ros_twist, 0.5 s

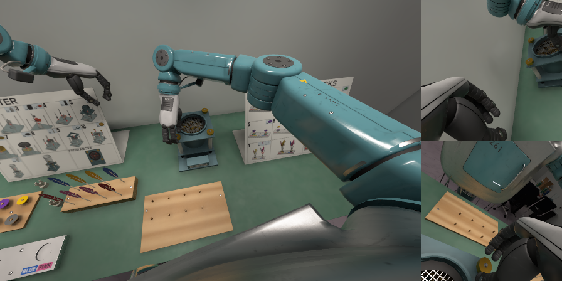R 484 -13 161, 0 1 -100, -88 47 1, 31, tips 15 24 124, 21 70 125, 4 70 125. L 634 189 252, 0 0 -100, -59 80 0, 19, tips 15 -30 125, 21 -64 126, 4 -64 125. Base. Head -19 53. Camera 154 -24 536, 57 -20 -80, -33 -95 0

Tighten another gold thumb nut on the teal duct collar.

right_twist: {linear: {x: 0.002, y: -0.002, z: -0.011}, angular: {x: 0.01, y: 0.00, z: 0.50}}
right_gripper: {position: 0.031}
right_thumb: {thumb_x: 0.000, thumb_y: 0.000, thumb_z: 0.000}
right_index: {index_x: 0.000, index_y: 0.000, index_z: 0.000}
right_middle: {middle_x: 0.000, middle_y: 0.000, middle_z: 0.000}
left_twist: {linear: {x: 0.000, y: 0.000, z: 0.000}, angular: {x: 0.00, y: 0.00, z: 0.00}}
left_gripper: {position: 0.019}
left_thumb: {thumb_x: 0.000, thumb_y: 0.000, thumb_z: 0.000}
left_index: {index_x: 0.000, index_y: 0.000, index_z: 0.000}
left_middle: {middle_x: 0.000, middle_y: 0.000, middle_z: 0.000}
cmd_vel: {linear: {x: 0.000, y: 0.000}, angular: {z: 0.000}}
head: {pan: 0.00, tilt: 0.00}
